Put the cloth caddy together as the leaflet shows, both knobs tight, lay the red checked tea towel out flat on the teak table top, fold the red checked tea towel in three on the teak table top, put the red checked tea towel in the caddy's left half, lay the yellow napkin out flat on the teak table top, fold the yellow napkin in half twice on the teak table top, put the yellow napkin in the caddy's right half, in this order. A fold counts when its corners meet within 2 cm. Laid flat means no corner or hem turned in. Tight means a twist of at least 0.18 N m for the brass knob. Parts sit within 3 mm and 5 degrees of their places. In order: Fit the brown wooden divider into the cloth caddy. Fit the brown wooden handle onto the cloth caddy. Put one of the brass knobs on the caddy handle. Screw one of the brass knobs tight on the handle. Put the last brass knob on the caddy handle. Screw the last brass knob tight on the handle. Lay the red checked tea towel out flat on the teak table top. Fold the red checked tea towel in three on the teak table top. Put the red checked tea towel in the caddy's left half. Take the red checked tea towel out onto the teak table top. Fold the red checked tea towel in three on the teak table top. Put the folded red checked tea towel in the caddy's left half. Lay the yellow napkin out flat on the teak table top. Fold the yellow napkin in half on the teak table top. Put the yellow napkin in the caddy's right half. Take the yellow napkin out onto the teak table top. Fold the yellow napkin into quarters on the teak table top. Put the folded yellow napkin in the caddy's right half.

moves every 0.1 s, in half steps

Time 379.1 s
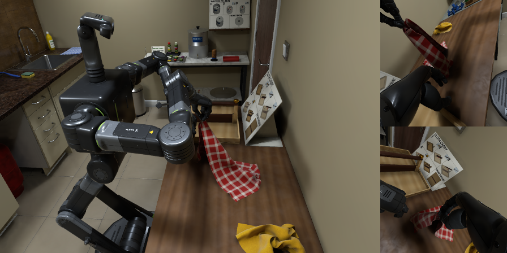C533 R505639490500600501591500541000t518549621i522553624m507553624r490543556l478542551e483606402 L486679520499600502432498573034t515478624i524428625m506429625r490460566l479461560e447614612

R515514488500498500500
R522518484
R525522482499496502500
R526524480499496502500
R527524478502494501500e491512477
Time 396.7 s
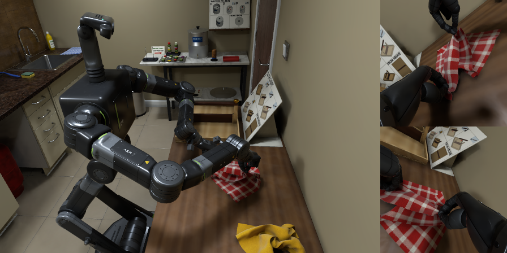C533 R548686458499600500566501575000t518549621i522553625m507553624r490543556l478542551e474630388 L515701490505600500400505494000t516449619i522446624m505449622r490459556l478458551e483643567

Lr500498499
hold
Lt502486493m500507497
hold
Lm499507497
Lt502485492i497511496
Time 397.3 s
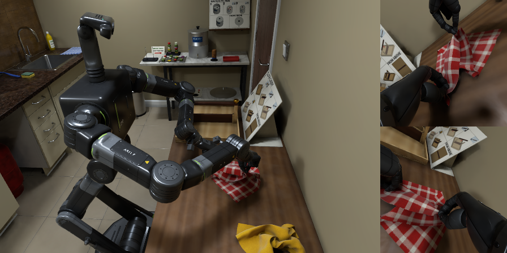C533 R548686458499600500566501575000t518549621i522553625m507553624r490543556l478542551e474630388 L515701491505600500400505494000t516448620i523447624m506449622r490457556l478458551e483643568

L496504500502502501500
R498494499 L496498500502504501500m500507497
R497488496501500498500 L497490501503506504500
R498480495 L499478502503508504500
R496476491 L504464502501510503500i498512495
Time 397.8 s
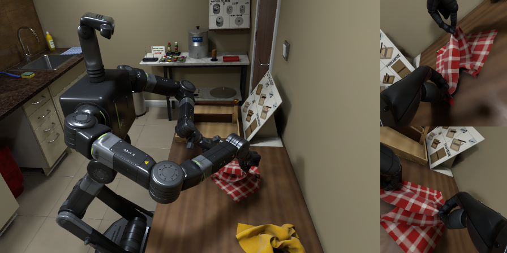C533 R548684457500600500566500575000t518549621i522553625m507553624r490543556l478542551e474630387 L515698491503600501400503498000t516449620i523447624m506450622r490457556l478458551e484642568

R494472490500502500500 L505458503501518503500t502484492m499507496
R490470488500506500500 L510456503501524503500
R499504502500500500500 L496508500500494500500
hold
hold
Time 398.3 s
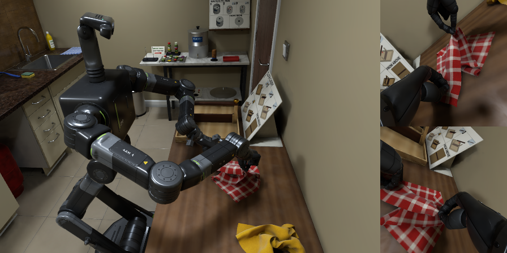C533 R548683457499600500566500575000t518549621i522553625m507553624r490543556l478542551e474629386 L516697491502600501400502500000t516448620i523448624m505451622r490457556l478458551e484641570

hold
hold
hold
L498494499499500497500t502485492
L498490499500498496500t501494497i499506498m500502499r500501502l501501502
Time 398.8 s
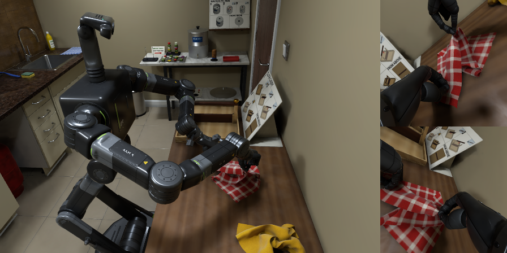C533 R548683457499600500566500575000t518549621i522553625m507553624r490543556l478542551e474629386 L516696491503600501400503500000t516448620i523448624m505451622r490457556l478458551e484641569

L498486499500496496500t500511502i500496500m501492502r500502506l501503504
L498484499498496495500t499515504i500495501m501492503l500501505
L498486499499496493500t499520504i501490501m501487503r500502507l500501504
L500490500500494491500t499512503i500496501m501494502r500501505
L501494498500492491500t500510501i500493500m500492501l500500502
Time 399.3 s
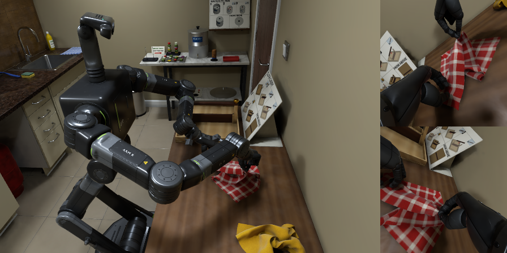C533 R548683457499600500566500575000t518549621i522553625m507553624r490543556l478542551e474629386 L516693491509600501400509496012t515466624i524439626m506439625r490460565l478460557e484641569

L501498498500492491500t500503500i500498500m500498500l500500502
L500504500500494491500t500507500i500493500m500493500e503502490
L500508500501496494500t500511500i500489500m500490500l501501502
L500512500t500514500i500487500m500487500
L500514500500498500500
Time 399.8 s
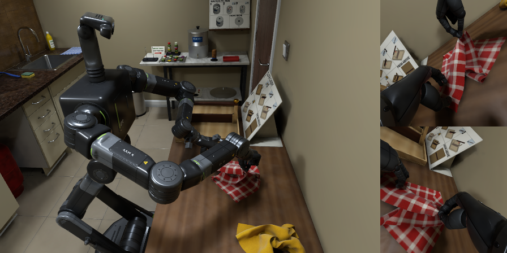C533 R548683457499600500566500575000t518549621i522553625m507553624r490543556l478542551e474629386 L517695491513599502401514492040t515480624i524426625m506426625r490460566l479461560e484642566

L498514499
L498512499
L497510501
L497506501
hold
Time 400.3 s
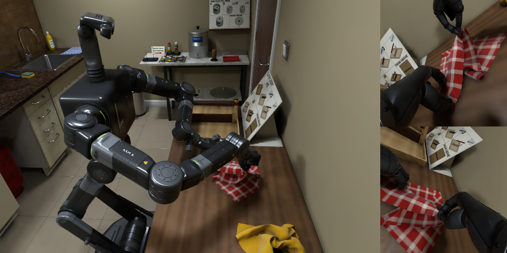C533 R548683457499600500566500575000t518549621i522553625m507553624r490543556l478542551e474629386 L517698491513599502401513491046t515484624i524423625m506423625r490460566l479461560e484644566

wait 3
L500500500
L500502500
L500504500
L497504501
L497504501
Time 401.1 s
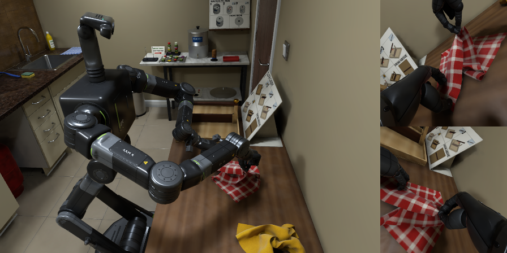C533 R548683457499600500566500575000t518549621i522553625m507553624r490543556l478542551e474629386 L517699491513599502401513491046t515484624i524423625m506423625r490460566l479461560e483645566

L499504502
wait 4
Lt501500501
hold
hold
hold
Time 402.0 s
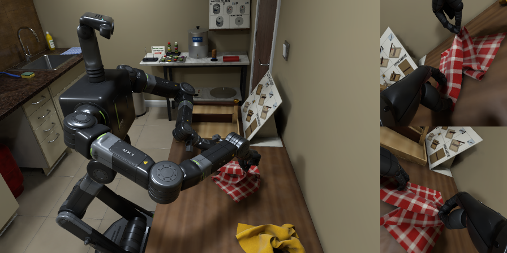C533 R548683457499600500566500575000t518549621i522553625m507553624r490543556l478542551e474629386 L517699490513599501401513491045t515483625i524423625m506423625r490460566l479461560e483645566

hold
R496498500 L497504501t501501500
R494498499 L494504499
R489498499 L489504499
R486498497 L485504499
R484496496 L483504498
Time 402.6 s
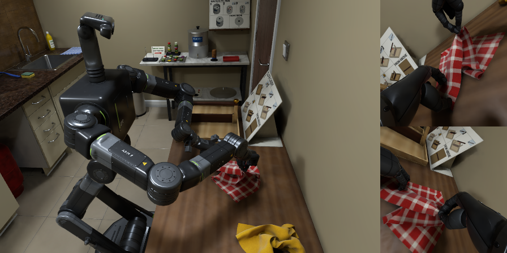C533 R546683456499600500566500575000t518549621i522553625m507553624r490543556l478542551e473629385 L515699490513599501401513491043t515481624i524423625m506423625r490460566l479461560e483645566

R482496495 L480504499
R481496497 L480504499t501504500
R479498496 L480502499t501505500
R481498497 L481502497
R481498497 L481502497t501506501
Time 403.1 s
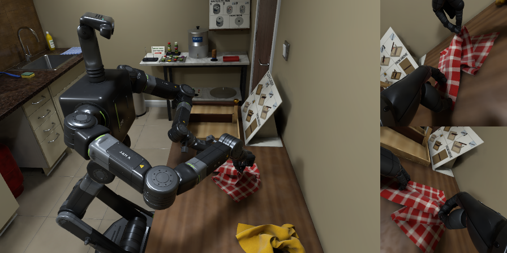C533 R541682456500600500566500575000t518549621i522553625m507553624r490543556l478542551e471629382 L512699489513599501401513491045t515483624i524423625m506423625r490460566l479461560e483646565

R481498497 L481502497
R481498497 L479502498
R483498498 L481502497t500504500
R484500496 L483502498
R487500495 L488502498
